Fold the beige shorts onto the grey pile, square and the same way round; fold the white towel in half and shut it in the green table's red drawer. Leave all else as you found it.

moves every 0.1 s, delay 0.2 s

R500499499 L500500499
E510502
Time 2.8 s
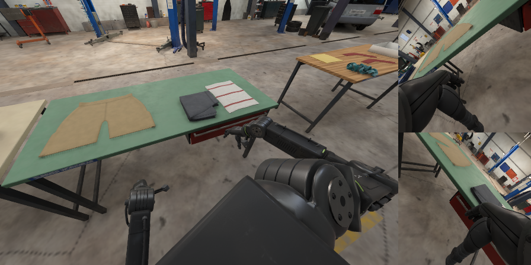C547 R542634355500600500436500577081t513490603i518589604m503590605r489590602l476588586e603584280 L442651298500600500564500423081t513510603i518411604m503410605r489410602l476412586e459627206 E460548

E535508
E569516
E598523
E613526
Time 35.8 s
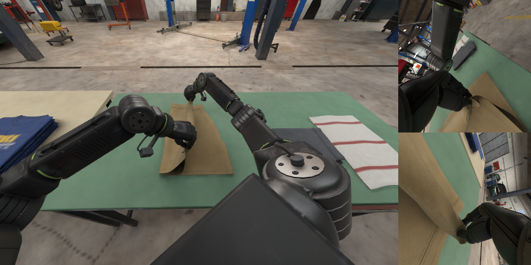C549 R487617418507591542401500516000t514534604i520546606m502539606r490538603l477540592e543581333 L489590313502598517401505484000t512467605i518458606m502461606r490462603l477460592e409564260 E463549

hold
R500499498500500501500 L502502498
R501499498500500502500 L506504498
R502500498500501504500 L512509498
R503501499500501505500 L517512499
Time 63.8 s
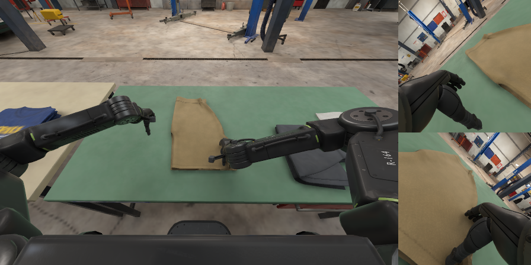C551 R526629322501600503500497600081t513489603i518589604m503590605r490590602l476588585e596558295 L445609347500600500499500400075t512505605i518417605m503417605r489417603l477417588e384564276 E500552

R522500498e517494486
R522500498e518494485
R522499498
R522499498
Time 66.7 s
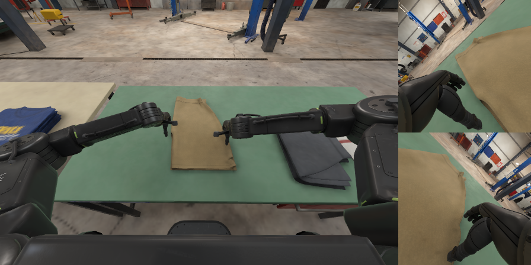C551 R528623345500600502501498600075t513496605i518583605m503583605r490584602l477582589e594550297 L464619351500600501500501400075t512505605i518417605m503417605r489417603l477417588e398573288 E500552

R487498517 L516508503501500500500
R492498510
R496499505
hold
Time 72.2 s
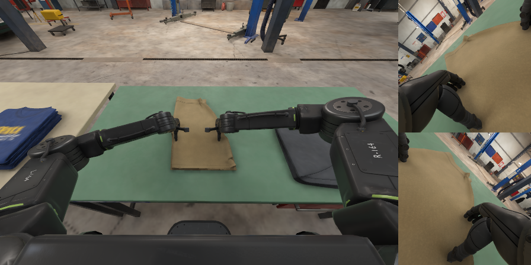C551 R523631354500600501500499600074t512496604i518582605m503582605r489583602l477581589e587556301 L471631354500600501499501400074t512504605i518418605m504417605r490417603l477418589e405579291 E500552

R500504499t500506500i500494500m500495500r500495500l500495501 L500503499t500495500i500506500m500506500r500504500l500504502
Rt500507500i500494500m500495500r500495500l500495500 Lt500494500i500506500r500504500l500505502
Ri500494500m500494500r500495500l500497500 Lt500494500i500506500m500506501r500504500
Rt500507501i500493501m500495501r500495500l500500499 Lt500494500i500506500m500506501r500504500l500506500
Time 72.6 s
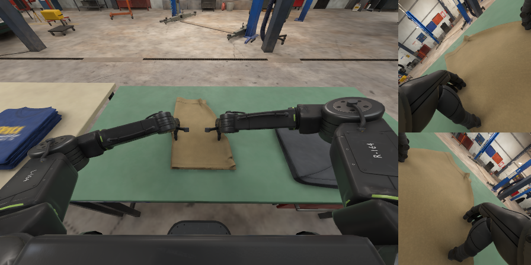C551 R523631354500600501500499600066t512499604i518577605m503578605r489577602l477572592e586556301 L471631354500600501499501400066t512501604i517423605m504421604r490422602l477423591e405579291 E500552

Rt501507501m500495501r500495500l499502498 Lt501493501i500506501r500504500l500504500
Ri500494500m500495500r500495500 L500504499i500506500m500505500r500504500l500503500
Ri500496500m500495500r500495500 Lt500494500i500506500m500505500r500504500l500504500
Ri500496500m500495500r500495500l500498499 L499504499m500505500r500505500
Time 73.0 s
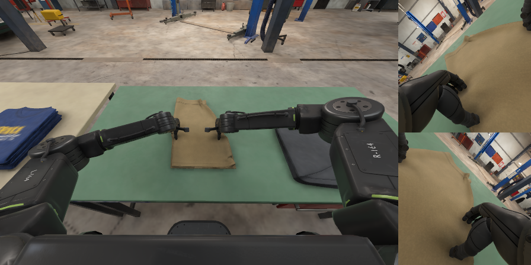C551 R523631354500600501500499600057t512502605i518572606m503573605r489571602l477569592e586556302 L471631354500600501499501400057t512497605i517428605m504426605r490428602l477429592e405579292 E500552

R501504499i500495500m500495500r500495500l500495500 L499503499i500505500m500505500r500505500l500504500
Rr500495500l500494500 Lt501494500i500505500m500505500r500505500l500504500
Rt501500500i500495500m500495500r500495500l500494500 Lt500493500i500505500r500505500l500504500
Ri500495500r500495500l500494500 Li500505500m500505500r500505500l500504500
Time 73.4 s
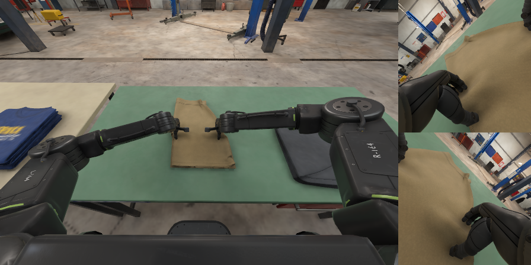C551 R523631354500600501500499600053t512503605i518569605m503569605r489565602l477565592e586556302 L471631354500600501499501400051t512495604i517432605m504430605r490433602l477434592e405579292 E500552

Ri500495500m500496501r500495500l500494500 L500504499t500494500i500505500r500505500l500504500
Rt500501500i500495500m500496501r500495500l500495500 Lt500494500i500505500m500504500r500506500l500504500
Ri500495500m500495500r500495500l500495500 L500503499t500494500i500505500m500504500r500506500l500504500
Ri500495500m500495500r500495500l500495500 Lt500494500i500505500m500504500r500506500l500505500
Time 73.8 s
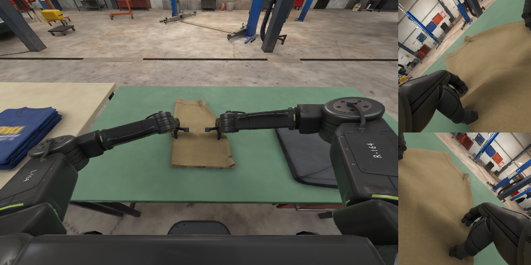C551 R523631354500600501500499600051t513502604i518566605m503566605r489560602l477559592e586556301 L471631354500600501499501400045t512492604i517435605m504433605r490439603l477439592e405579291 E500552

Ri500495500m500495500r500495500l500495500 Lt500494500i500505500m500504500r500506500l500505500
Ri500494500m500495500r500494500l500495500 Li500505500m500504500r500506500l500505500
Ri500494500m500495500r500494500l500495500 Lt500494500i500505500m500504500r500506500l500506500
Ri500494500m500495500r500494500l500495500 Lt500494500i500506500m500504500r500506500l500506500
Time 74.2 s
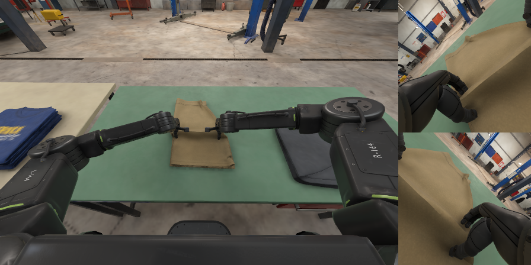C551 R523631354500600501500499600046t513502604i518561606m503561605r489553602l477552592e587556301 L471631354500600501499501400038t512489604i518438605m504437605r490447603l477445592e405579291 E500552

Ri500494500m500495500r500494500l500495500 Lt500494500i500506500m500504500r500506499l500506500
Ri500494500m500495500r500494500l500495500 Lt500494500i500506500m500504501r500506499l500506500
Ri500493500m500495500r500494500l500495500 Lt500493500i500507500m500504501r500506499l500506500
R500504498i500493499m500495500r500494499l501495500 Lt500493500i500507499m500504500r500505500l500506500
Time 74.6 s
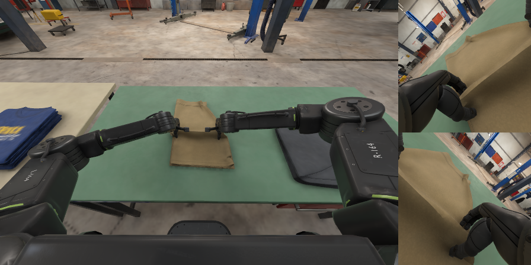C551 R523631354500600501500499600041t513502604i518555606m503555605r489546603l476546592e587556301 L471631354500600501499501400031t512486605i518443606m504442605r490454602l477453592e405579292 E500552

Ri500492499m500495500r501494499l501495500 Lt500492500i500508500m499505500r500505500l500506500
Ri500493499m500495500 Lt500491500i500507500m499505500r500505500
Ri500494500m500495500 Lt500496499i500507499m500505500
Ri500494500m500495500r500499500 Lt500497499i500509499m500505500r500503499
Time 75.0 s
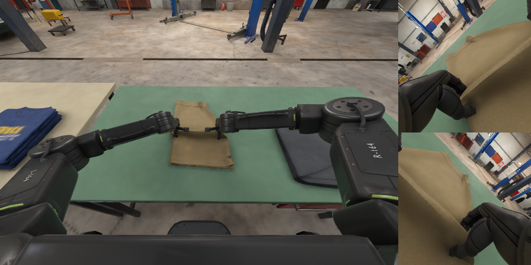C551 R523631354500600501500499600034t513502604i518549606m504549605r490539602l477540592e586556301 L471631354500600501499501400022t512482605i518449607m503447605r489459603l477460592e405579292 E500552

Ri500494499m500496500 L499503499i500509499m500506500
R501504498i500493498m500495500 Li500505499m500506500
Ri500494498m500495500 Li500501499m500506500
Rm500496500 Li500499499m500506499
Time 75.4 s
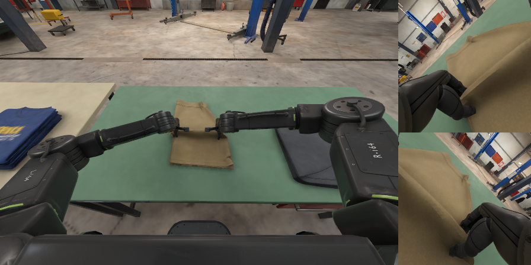C551 R523631354500600501500499600029t513502604i518543605m504544605r490537602l477540592e586556301 L471631354500600500499500400017t513483605i518456606m503452606r489461602l477461592e405579291 E500552

Rm500496500 L500504499t501480496i499510496m500504498
Rt500517500i499500500m500499500 Lt503465488i498517491m501508495
Rt502533495i498492496m500495497 L500503499t505456479i497521488m501510494
R500505499t503546487i498484492m501491495 Li497520488
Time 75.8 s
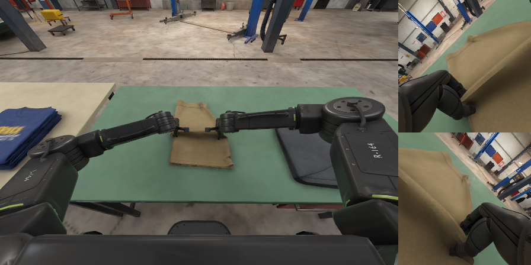C551 R523631354500600501500499600023t513504605i518539604m504540605r490537602l477540592e587556301 L471631354500600500499500400008t513479605i518461604m503457604r489461602l477461592e405579291 E500552

Rt504544482i498480488m501487494 L499503500t505461480
R501504500i499481489 Lt505461480i496522487m501507497
Rt504537483
R501505499 L500504500t505460479
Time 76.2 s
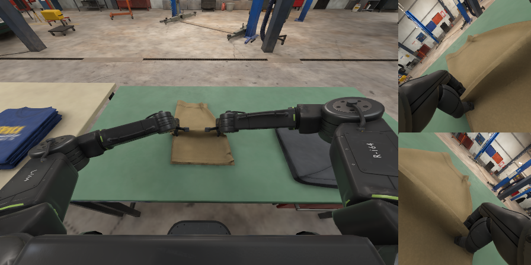C551 R523631354500600501500499600004t514521604i517536603m503538604r490537602l477540592e586556302 L471631354500600500499500400004t513476604i518460605m504460603r489460603l477461592e405579292 E500552

Rt504538482 Lm500508496
R501504499t504539482
L500503500m500509496
Lt505459478
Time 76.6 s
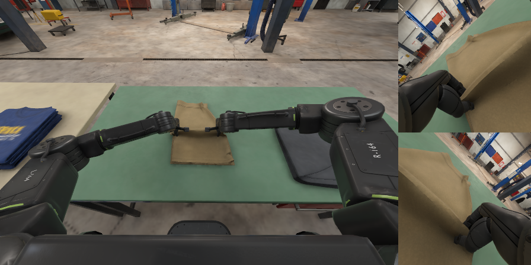C551 R523631354500600501500499600004t514521604i517536603m504538605r490538602l477540592e587556302 L471631354500600500499500400003t513476604i518460605m502460603r489460603l477461592e405579292 E500552

R501505499
hold
R501504499
hold
hold
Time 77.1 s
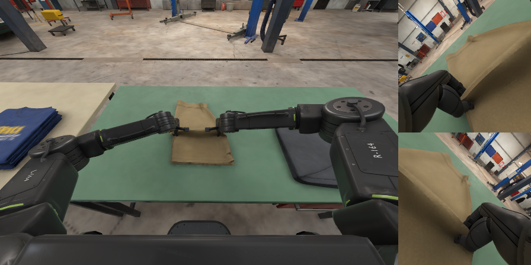C551 R523631354500600501500499600004t514522604i517537604m504538605r490538602l477540592e587556302 L471631354500600500499500400003t513476604i518460605m505460604r489460603l477461592e405579292 E500552

hold
hold
R501505499
hold
R501504499
hold
hold
hold
R501505499
hold
R501504499
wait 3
R501505499t503538481
hold
hold
R501504499
hold
hold
R501503499 L500502500
R501498499e499496500 L500497500e500496500
R501491499e499489500 L500490500e500488500
R501481499e499481500 L500480500e500480500
R500472499e500474500 L500470499e500474500
R500466498e500470500 L500465498m500509495e500471500
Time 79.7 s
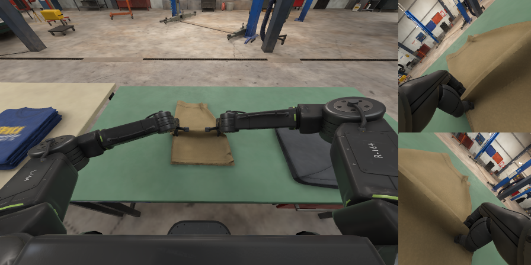C551 R523631353500600500500500600003t514522604i517537604m504538605r490538602l477540592e587555301 L471631353500600500499500400003t513475604i518460605m505460604r489460603l477461592e405578291 E500552

R500466498e500470500 L500466498e500470500
R500468499e499470500 L500469499e501470501
R500470499e499471500 L500471500e501471501
R500471499e499472500 L500471500t505459478m502509495e501471501
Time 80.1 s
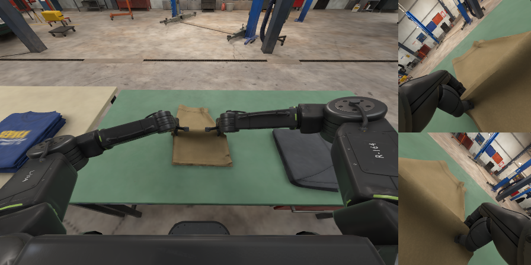C551 R523630353500600500500500600003t514522604i517538604m504538605r490538602l477540592e587554301 L471630353500600500499500400003t513475604i518460605m502460604r489460603l477461592e405578291 E500552

R500471499e499472500 L500471499e501471501
R500471499e499472500 L500471499e501472500
R500471499e499471501 L500470499m500510495e501471500
R500470499e499470501 L500469499e501471500
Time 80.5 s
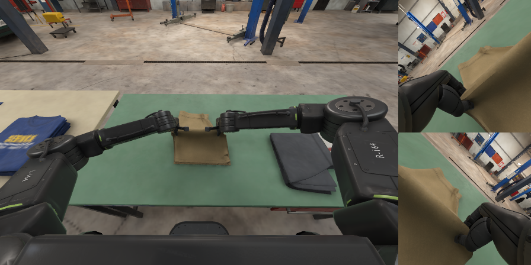C551 R523630353500600500500500600003t514522604i517538604m504538605r490538602l477540592e587555300 L471630353500600500499500400003t513475605i518459605m504460604r489460603l477461592e405579291 E500552

R501470499e499471500 L500470499e501470501
R501470499e499471500 L500471499e501471501
R501474499e499474501 L500474499e501473500
R500480498e498478501 L500480498e502477500
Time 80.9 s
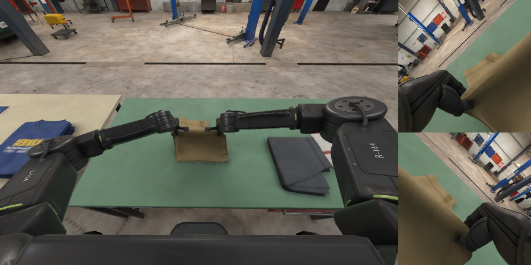C551 R523630353500600500500500600003t514522604i517538604m504538605r490538602l477540592e587554300 L471630353500600500499500400003t513475605i518459605m505460605r489460603l477461592e405578291 E500552

L500488498
hold
hold
hold
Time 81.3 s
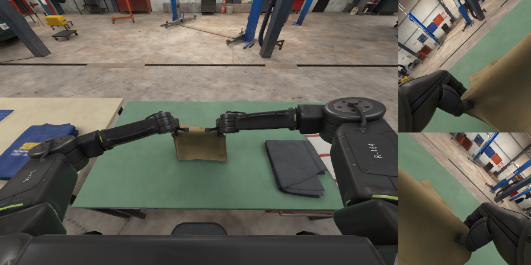C551 R523631353500600500500500600003t514522604i517538604m504538605r490538602l477540592e587556301 L471631353500600500499500400003t513475605i518459605m505460605r489460603l477461592e405579291 E500552

hold
hold
R500497499 L500498499
R500493499 L500493499501501500500
R500486499501501501500 L500486499502502500500
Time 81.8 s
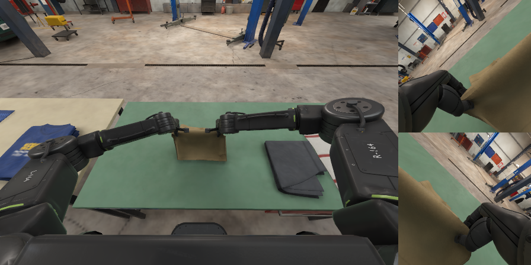C551 R523631353500600500500500600003t514522604i517538604m504538605r490538602l477540592e587556300 L471631353500600500499500400003t513475605i518459605m505460605r489460603l477461592e405579290 E500552

R501477499503502502500 L500476499504503499500
R501467499504503504500 L500467500505504499500
R501459501506503505500 L499459501507506499500
R500454502506504505500e511480495 L499454503508507499500
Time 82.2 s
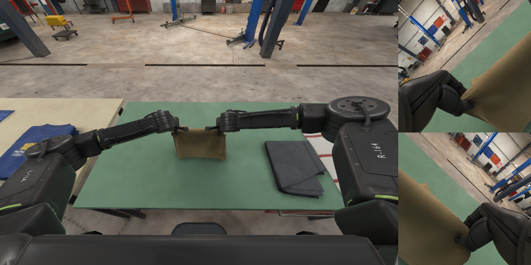C551 R523626353498600503502497600003t514522604i517538604m504538605r490538602l477540592e589554300 L471626353501600503497503400003t513475605i518459605m505460605r489460603l477461592e403577290 E500552

R500454503507504505500e509480495 L499454504509507499500
R500456505507505505500 L499456506509507498500
R500462505507505506500 L499463507509507498500
R500469506506504506500 L498470508508507498500
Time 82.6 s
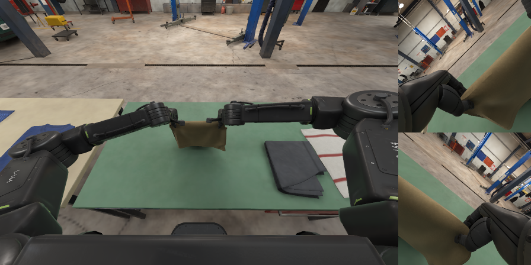C551 R523613355493599510507491599003t514523604i517538604m504538605r490538602l477540592e592549298 L470613355502599512490512401003t514475605i519459605m505460605r489460603l477461592e400573290 E500552

R500476507506504505500 L498476510508507499500
R499482508505504504500 L498482512507506499500
R497485510505503504500 L496485515507505499500
R494487512505503504500 L495487519506505499500
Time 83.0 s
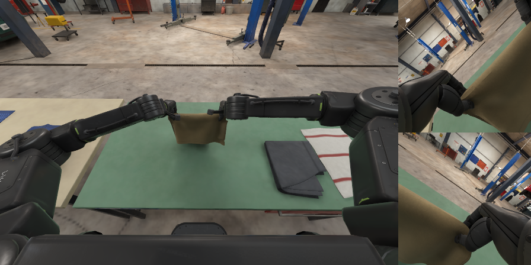C551 R523604357488598517512485598003t514523604i517538604m504538605r490538602l477540592e593547297 L470605359505598520483521404003t514474605i519459605m505460605r489460603l477461592e398570289 E500552

R492488514505503504500 L493488522506505499500
R490489515505503504500 L492488525506505499500e500493503
R489489517505503504500e487499508 L491489529506505499500e501493504
R488490519505503504500e485499509 L490490532506505498500e503494505
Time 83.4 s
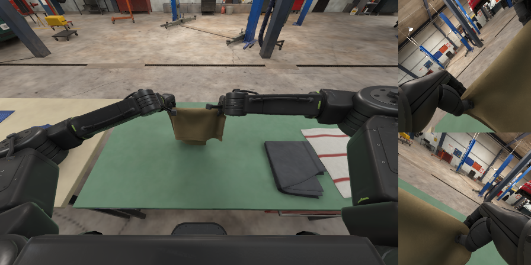C551 R521601362485596522516480597003t514523604i517538604m504538605r490538602l477540592e592547298 L468601366507596526478527406003t514474605i519459605m505460605r489460603l477461592e397569289 E500552

R486490521505503504500 L489490535507505498500e505495506
R484491522505503504500 L487491537507505498500
R482492524505503504500 L486492540507505499500
R481493526505503504500 L485492543507504499500
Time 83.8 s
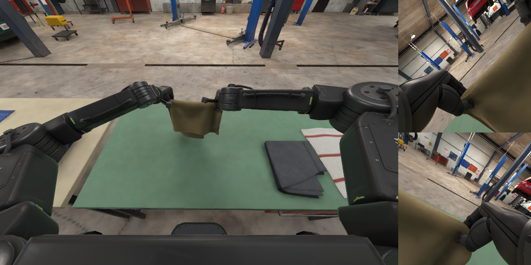C551 R517598368482595526519477595003t514523604i517538604m504538605r490538602l477540592e588546300 L466598375510595530474532409003t514474605i519459605m505459605r489460603l477461592e398567290 E500552

R480493527505503504500 L485493547506504499500
R479494529506503504500 L484495549506504499500
R478495530506503504500e468506512 L483495552506505499500
R477496531505503504500e465506511 L482496553507505499500
